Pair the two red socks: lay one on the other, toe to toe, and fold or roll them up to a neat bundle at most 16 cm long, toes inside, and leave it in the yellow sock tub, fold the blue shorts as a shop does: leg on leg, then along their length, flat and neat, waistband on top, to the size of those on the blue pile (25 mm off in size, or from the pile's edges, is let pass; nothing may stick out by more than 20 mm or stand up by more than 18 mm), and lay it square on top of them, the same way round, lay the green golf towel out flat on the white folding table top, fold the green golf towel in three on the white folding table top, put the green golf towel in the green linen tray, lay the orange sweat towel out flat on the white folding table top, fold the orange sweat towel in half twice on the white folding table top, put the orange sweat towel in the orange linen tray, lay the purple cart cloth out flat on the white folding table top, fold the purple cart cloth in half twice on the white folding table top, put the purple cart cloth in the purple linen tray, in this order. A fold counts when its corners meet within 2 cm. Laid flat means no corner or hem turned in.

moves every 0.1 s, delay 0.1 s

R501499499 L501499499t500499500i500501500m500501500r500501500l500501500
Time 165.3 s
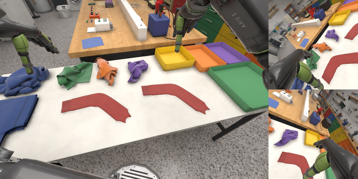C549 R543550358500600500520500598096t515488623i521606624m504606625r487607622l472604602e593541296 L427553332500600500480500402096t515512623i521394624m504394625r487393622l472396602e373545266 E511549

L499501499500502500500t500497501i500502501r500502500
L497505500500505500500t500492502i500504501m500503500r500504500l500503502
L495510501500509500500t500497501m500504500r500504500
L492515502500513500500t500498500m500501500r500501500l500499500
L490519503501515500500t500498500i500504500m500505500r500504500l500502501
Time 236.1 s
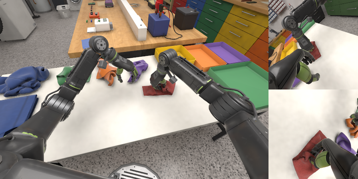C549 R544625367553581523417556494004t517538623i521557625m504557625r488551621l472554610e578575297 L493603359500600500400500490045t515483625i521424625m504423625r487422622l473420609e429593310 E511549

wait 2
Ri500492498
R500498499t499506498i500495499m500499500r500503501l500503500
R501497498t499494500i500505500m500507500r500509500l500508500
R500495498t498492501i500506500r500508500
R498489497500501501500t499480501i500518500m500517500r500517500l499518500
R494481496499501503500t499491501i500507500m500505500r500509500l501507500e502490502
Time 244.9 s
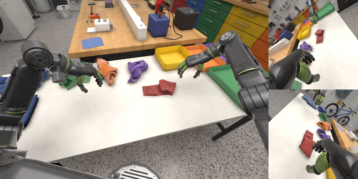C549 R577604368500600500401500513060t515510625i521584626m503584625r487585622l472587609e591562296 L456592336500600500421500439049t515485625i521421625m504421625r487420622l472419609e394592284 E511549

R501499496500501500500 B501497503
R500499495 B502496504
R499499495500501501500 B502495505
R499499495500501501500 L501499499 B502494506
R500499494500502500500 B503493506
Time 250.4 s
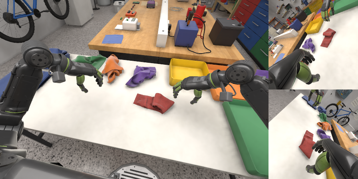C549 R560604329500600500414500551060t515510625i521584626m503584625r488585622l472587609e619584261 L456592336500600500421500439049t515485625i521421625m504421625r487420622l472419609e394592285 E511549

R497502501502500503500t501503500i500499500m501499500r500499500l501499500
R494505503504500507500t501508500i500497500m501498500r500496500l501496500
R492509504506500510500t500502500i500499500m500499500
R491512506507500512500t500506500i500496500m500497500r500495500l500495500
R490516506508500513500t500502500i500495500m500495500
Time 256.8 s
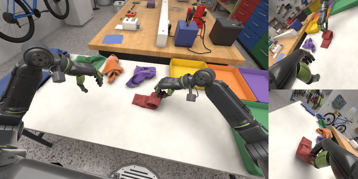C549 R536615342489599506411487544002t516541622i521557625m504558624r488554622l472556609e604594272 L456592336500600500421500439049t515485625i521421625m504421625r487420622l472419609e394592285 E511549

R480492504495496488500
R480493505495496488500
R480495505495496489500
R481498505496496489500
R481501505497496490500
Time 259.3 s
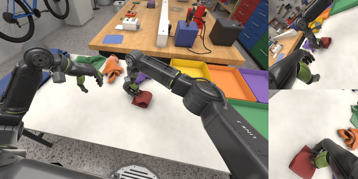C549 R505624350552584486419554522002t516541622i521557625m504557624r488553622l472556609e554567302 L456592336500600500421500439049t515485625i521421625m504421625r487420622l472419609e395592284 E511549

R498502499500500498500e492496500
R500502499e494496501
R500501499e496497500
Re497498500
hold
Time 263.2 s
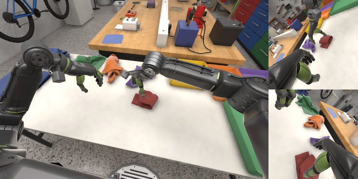C549 R508609350504599490462511592095t515492624i521602625m504603625r487602621l472601604e585560299 L456591336500600500421500439049t515485625i521421625m504421625r487420622l472419609e394591285 E511549

R504499497503516501500t500497500m500502500r500503500l500502499e499497501
R503499497504515501500
R504499497504515500500i500501500m500502500l500501499
R504500497503516500500
R503500498502516500500t500499500i500501500m500501500r500501500l500501499
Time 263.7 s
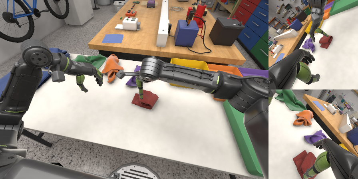C549 R510608349501600496491504600096t515489623i521605624m504605625r487606621l472602603e585559299 L456591336500600500421500439049t515485625i521421625m504421625r487420622l472419609e394591285 E511549

R503500498502516500500
R503500498502516500500
R503501497502514500500
R503501498501511499500
R502501498501508499500
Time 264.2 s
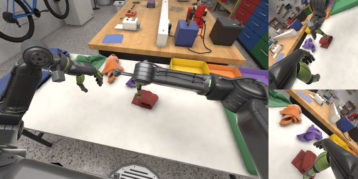C549 R511609348500600499520501598096t515488623i521605624m504606625r487607621l473601604e580561300 L456591336500600500421500439049t515485625i521421625m504421625r487420622l472419609e394591285 E511549

R501500498501506500500
R501499499500503500500
hold
hold
hold
R502502498
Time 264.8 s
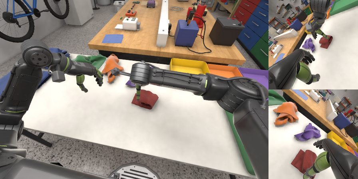C549 R511610348500600500527500596096t515488623i521605624m504606625r487607621l473601604e578562301 L456591336500600500421500439049t515485625i521421625m504421625r487420622l472419609e394591285 E511549

R503506497500501500500
R505510497500502500500
R506512497e503504498
R506514497500501500500e503505498
R505515497500502500500e502507498
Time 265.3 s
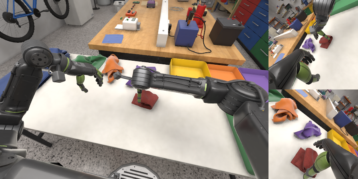C549 R513615347500600500529500596096t515488623i521605624m504606625r487607621l473601604e579564300 L456591336500600500421500439049t515485625i521421625m504421625r487420622l472419609e394591285 E511549

R504517497
R503515498
R502516498
R501516499
R501514499
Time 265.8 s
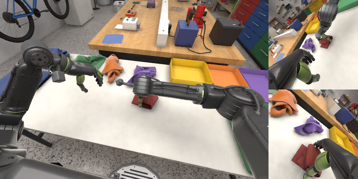C549 R514624347501600499530500595096t515488623i521605624m504606625r487607621l473601604e580569299 L456591336500600500421500439049t515485625i521421625m504421625r487420622l472419609e394591285 E511549

R501511498
R501508499
R500505499
R500502499
hold
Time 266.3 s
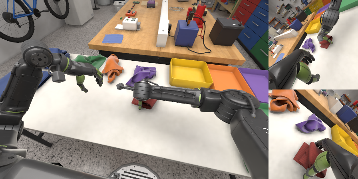C549 R514630347500600499530500595096t515488623i521605624m504606625r487607621l473601604e579572298 L456591336500600500421500439049t515485625i521421625m504421625r487420622l472419609e394591285 E511549

hold
Rt500504501i500497501m500497500r500496500l499501500
Rt500506502i500495502m500499500r500492500l499498501
Rt500503501i500497501m500497500r500497500l499501500
hold
Rt500503500i500498500m500495500r500498500l500499501
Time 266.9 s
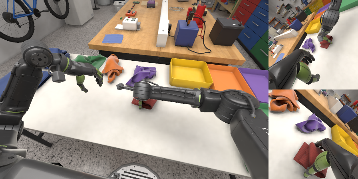C549 R514630347500600500530500595095t515493624i521601626m504603625r487601621l472601604e579572298 L456591336500600500421500439049t515485625i521421625m504421625r487420622l472419609e394591285 E511549

Rm500495500
Ri500499499
hold
Ri500504498
hold
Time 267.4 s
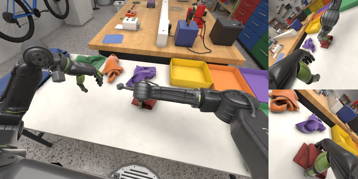C549 R514630347500600500530500595086t515496624i521595627m504598625r487599621l472599605e579572298 L456591336500600500421500439049t515485625i521421625m504421625r487420622l472419609e394591285 E511549

Rt500503500i500507498r500497500l501498501
Rt500507501i500505499m500498500
Rt501512501i500502499m500497500
Rt501511501i500499500m500496500r500498500l500498501
Rm500496500r500498500
Rt500506500i500497500m500496500r500496500l500497501
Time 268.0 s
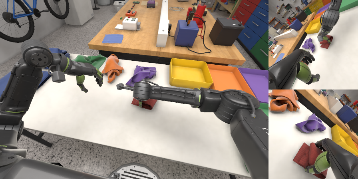C549 R514630347500600499530500595074t516507626i521597627m504595625r487596621l472596606e580572298 L456591336500600500421500439049t515485625i521421625m504421625r487420622l472419609e394591285 E511549

Rt500505500i500496500m500496500l500497501
Rr500497500
Rt500504499i500497500m500496500r500497500l500498501
Rt500504499i500497500m500496500r500496500l500497501
Rt500504499i500496500m500496500r500496500l500496501
Rt500506499i500494499m500494499r500494500l500494501
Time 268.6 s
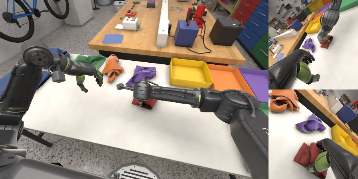C549 R514630347500600499530500595061t516514625i520591627m504589625r487590621l472592608e579572298 L456591336500600500421500439049t515485625i521421625m504421625r487420622l472419609e394591285 E511549

Rt500506499i500494499m500494499r500494500l500495501
Rt500506499i500495499m500494500r500494500l500495500
Rt500507499i500494499m500494500r500493500l500494500
Rt500507499i500494500m500494500r500494500l500494500
Rt500507499i500494500m500494500r500494500l500494500
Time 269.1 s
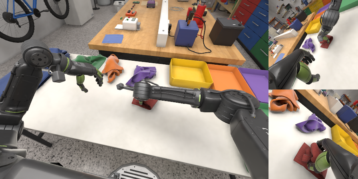C549 R514630347500600500530500595046t516522624i520583625m504581625r488582621l473583609e579572298 L456591336500600500421500439049t515485625i521421625m504421625r487420622l472419609e394591285 E511549

Rt500506499i500495500m500494500r500494500l500495500
Rt500502500m500495500r500495500l500495500
Rt500500501m500496500r500495500l500495500
Rt499498501i501499500r500496500l500496500
Rm500498500r500496500l500496500
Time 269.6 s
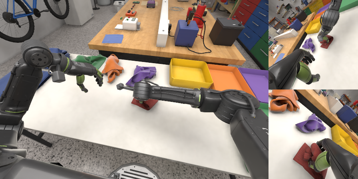C549 R514630347500600500530500595032t516528623i520576625m504573625r488573621l472575609e579572298 L456591336500600500421500439049t515485625i521421625m504421625r487420622l472419609e394591285 E511549

Rt499499500r500497500
Rt500497500i500501500m500500501r500500501l500500501
Rt500496500i500499500m500501500r500502500l500503500
R501498499501501501500t500483501i500510500m500514500r500515500l500515500
Rt500488501i500505500m500510500r500508500
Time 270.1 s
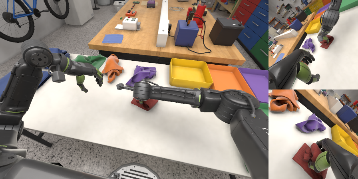C549 R514630347500600500530500595035t515524624i521576625m504572625r487571622l472573610e579572298 L456591336500600500421500439049t515485625i521421625m504421625r487420622l472419609e394591285 E511549

Rt500486500i500510500m500513500r500513500l500513499
Rt500490500m500507500r500506500l500509498
R500498499t500489500i500511500m500510500r500513500l501506499
Rt500484500i500516500m500516500r500518500l500511496
Rl500509496
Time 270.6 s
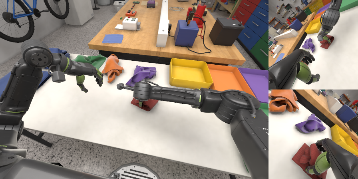C549 R514629347500600500531500595068t515505625i521588626m504588625r487587622l472592608e580572298 L456591336500600500421500439049t515485625i521421625m504421625r487420622l472419609e394591285 E511549

R501499499l500507497
Rl500504498
Rl500502499
hold
hold
R501493499
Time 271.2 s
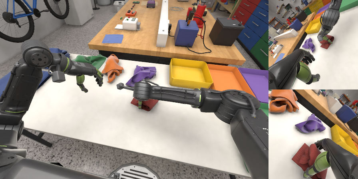C549 R514629347500600500531500595094t515492624i521601625m504602625r487602622l472601604e580572298 L456591336500600500421500439049t515485625i521421625m504421625r487420622l472419609e394591285 E511549

R501486499
R501480499500499500500e501487503
R501477498500498500500
R502477498500498500500
R503481498500497500500
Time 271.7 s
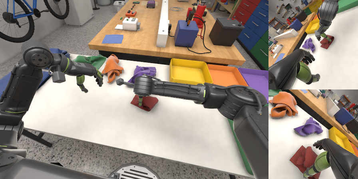C549 R515621347500600500529500596094t515492624i521601625m504602625r487602622l472602604e581568299 L456592336500600500421500439049t515485625i521421625m504421625r487420622l472419609e394591285 E511549

R504485498500495500500
R505489497501493499500r500499500l500499501
R506491496502490499500t500505501i500497501m500499500
R508493496502487500500t500502500i500498500m500497500r500497500l500498501
R509493495503485500500t500503501m500499500
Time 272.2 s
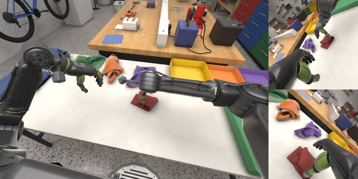C549 R517614345501600502513498599090t515495625i521599626m504601625r487601622l472600605e588564297 L456592336500600500421500439049t515485625i521421625m504421625r487420622l472419609e394591285 E511549

R509493495504484500500t500501499i500498499m500497500r500497500e522493491
R510494495504483500500t500503500i499500500m500499500l500499501e524493489
R510495495505482501500t500502499i500497500m500496500r500497500e526495486
R511496495505482501500t500501500m500499500l500498501
R511497495505482501500t500506501i500494500m500497500r500497500l500497501
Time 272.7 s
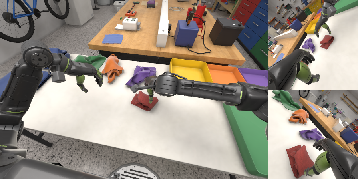C549 R522612344499599510484490598084t515498625i521597626m504597625r487597622l472598606e599561292 L456591336500600500421500439049t515485625i521421625m504421625r487420622l472419609e394591285 E511549

R510497495505483502500t500502500i500501500m500499500
R510498495504484502500t500505500i500499500m500498500r500497500l500498501
R509499496504484502500t500498500m500499500
R508500496504485503500t500503500i500495500m500498500r500497500l499501500
R508501496504486503500t500499500i500501500m500499500
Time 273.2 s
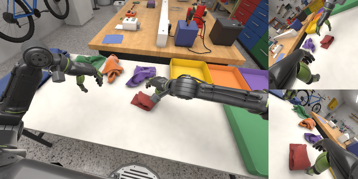C549 R526611342491598517454481587079t515501625i521594626m504595625r487594622l473594608e611560283 L456591336500600500421500439049t515485625i521421625m504421625r487420622l472419609e394591285 E511549

R508502496505486503500t500505500i500499500m500499500r500497500l500498501
R508502496505486504500t500501499i500497500m500495500e513494486
R508503495504486504500t499500500i500499500m500499500r500497500l500497501
R508503496504486505500t500505500i500496500m500497500
R508504496504486505500t500503500i500496500m500495500r500496500l500497501
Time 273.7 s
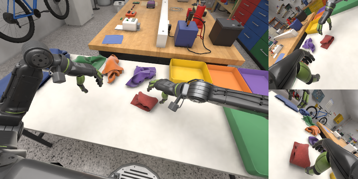C549 R530613341480596521434471570073t515503625i521591626m504592625r488590622l472591609e618559275 L456592336500600500421500439049t515485625i521421625m504421625r487420622l472419609e394592284 E511549

R506503497504488504500t500502500i500497500m500495500
R502503497503491504500t500498500i500501500m500499500
R501504497502492504500t500504500i500498500m500499500
R505503499502492503500t500502500i500496500m500497500r500499500l500499500e475442522
R509502501503492503500i500499500m500498500e473450520
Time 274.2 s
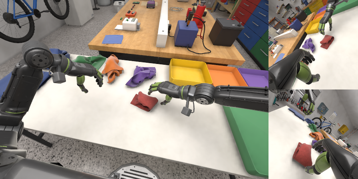C549 R531616340468592522425461553066t515508625i521588626m504588625r488587622l472589609e618546276 L456592336500600500421500439049t515485625i521421625m504421625r487420622l472419609e394592284 E511549

R507503497502492503500t500501500i500498500m500497500r500498500l500499500
R504503497501494503500t500502500m500499500
R503503497501496502500t500501500m500498500
Rt500502500
Rt500499500i500501500m500499500
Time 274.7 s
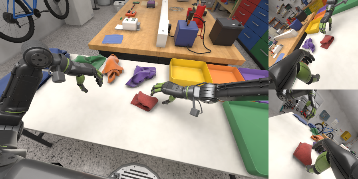C549 R534617339461590522421456543060t515510625i521585626m504585625r488585622l472587609e610532282 L456591336500600500421500439049t515485625i521421625m504421625r487420622l472419609e394591285 E511549

Rt500503500i500498500m500499500
Rt500499500i500499500m500501500
Rm500501500
hold
R499500499
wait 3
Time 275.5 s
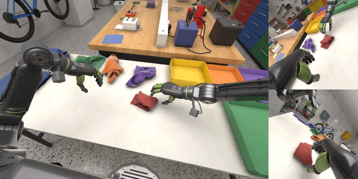C549 R534617339461590521421456543060t515509625i521584626m504585625r488585622l472587609e610533282 L456591336500600500421500439049t515485625i521421625m504421625r487420622l472419609e394591285 E511549

R499499499500501500500e503505498
R497500499e506510497
R495501498500502501500e508515496
R494502499501502501500e508518496
R494504499501502501500m500499500e508521496
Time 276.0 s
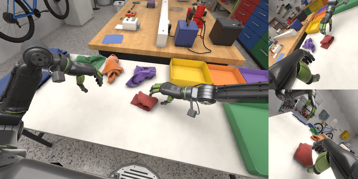C549 R532617339461589522423455545060t515509625i521584626m504585625r488585622l472587609e612536281 L456591336500600500421500439049t515485625i521421625m504421625r487420622l472419609e394591285 E511549

R493503499501503501500e507520496
R493504499501503501500e506520496
R494505498e504521497
R495504499501501501500e504518497
R496504500e502517498 Le500500500
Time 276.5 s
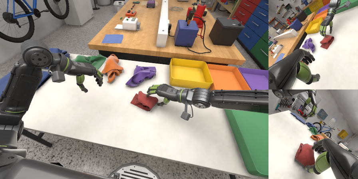C549 R528620339461589525425454548060t515509625i521584626m504584625r488585622l472587609e616547279 L456591336500600500421500439049t515485625i521421625m504421625r487420622l472419609e394591285 E511549

R496505499e500515499
R496506499500501500500l500499500e499512500
R497507500t500504500i500498500m500498500e498510501
R498508501t500501500i500499500m500499500r500499500l500499500e497510502
R497506501t500503500i500499500m500499500r500494500l500494500
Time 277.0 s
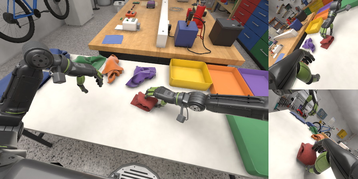C549 R526625340461589525426454548058t515511625i521583626m504583625r488585622l472586609e616556278 L456592336500600500421500439049t515485625i521421625m504421625r487420622l472419609e394592284 E511549

R496504501t500499500r500497500l500497500
R496503502t500504500i500498500m500498500r500494500l500495500
R495500504t500508499i500496499m500497499
R493499504t500511498i500494499m500496499
R492500504t500511498i500493499m500495499r500496500l500496500
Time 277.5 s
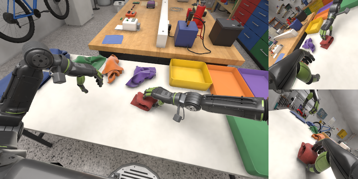C549 R523627342461589525426454548047t515518624i521579625m504580625r488578622l472580610e614560280 L456592336500600500421500439049t515485625i521421625m504421625r487420622l472419609e394592284 E511549

R493500504t500509499i500494500m500495500r500496500l500495500
R493500504i500494500m500495500r500495500l500495500
R493501503t500506500i500495500m500495500r500495500l500495500
R494502503t500505500i500495500m500495500r500495500l500495500
R496502503t500505499i500495500m500496500r500495500l500495500
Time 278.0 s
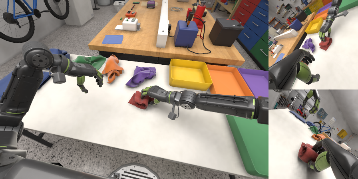C549 R519628344461589525426454548029t515528623i521571625m504573625r488571622l472573610e611563282 L456592336500600500421500439049t515485625i521421625m504421625r487420622l472419609e394592284 E511549

R496502502t500505499i500495500m500496500r500496500l500496500
R497502500t500505499i500495499m500496500r500496500l500496500
R498501500t501505499i500495499m500496500r500497500
Ri500495499m500496500r500497500l500497500
Rt501504499r500497500
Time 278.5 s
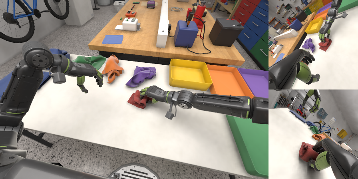C549 R517629345461588525426453548020t516532622i521567625m504568625r488566622l472567610e610564283 L456592336500600500421500439049t515485625i521421625m504421625r487420622l472419609e394592284 E511549

Rt500504499l500498500
Rt500505499i500496499m500498499r500498500l500498500
Rt500506499i500495499m500497499
Rt501507498r500498499l500498500
Rt501507498i500494499
Rt501507498m500497500
Rr500499500
Rr500498500l500499500
Rt501508498i500494499m500497499
Rl500498500
Rm500497499r500498500
Ri500493498m500496499
Rt500508498
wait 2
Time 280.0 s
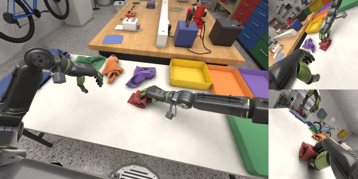C549 R517629345461588526426453548013t516535623i521563625m504563625r487560622l472561610e610564283 L456592336500600500421500439049t515485625i521421625m504421625r487420622l472419609e394592284 E511549

Rt501509497r500498500l500499500
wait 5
R499494499499500499500
R498488500498501498500
R497482500498502497500
R498477500498502496500m500497499
R500473500498503497500
